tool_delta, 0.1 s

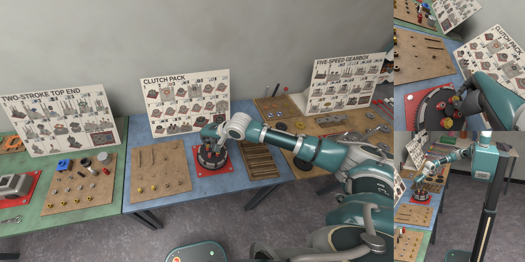R 47 627 396, 1 100 0, -79 0 61, 1, tips 15 35 124, 16 57 125, 7 45 63, -10 42 57, -22 41 51. Base. Head -11 53. Camera 1528, 0 80 60, 100 0 0

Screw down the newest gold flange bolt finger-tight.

R500500501500500547499t503512497i502489496m500500500r499501499l500501499
